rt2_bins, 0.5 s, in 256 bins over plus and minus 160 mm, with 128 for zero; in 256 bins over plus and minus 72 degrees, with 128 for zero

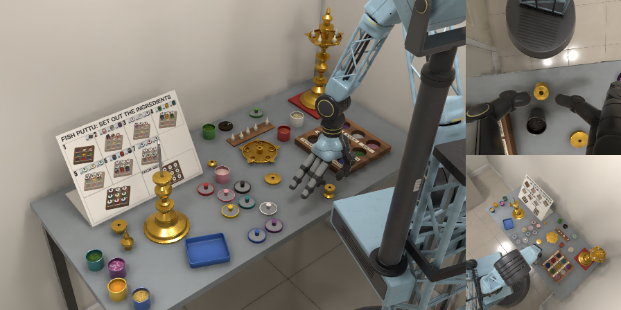R 409 103 68, -16 -2 -99, -18 98 1, 41, tips 0 -33 158, 30 123 159, 0 31 160, -30 124 157. Base. Camera -792 842 1284, 74 -25 -63, -32 -95 0

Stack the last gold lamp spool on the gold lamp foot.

0 129 128 127 128 128 128 186 128 128 128 128 128 128 128 128 128 128 128 128 128 128 128
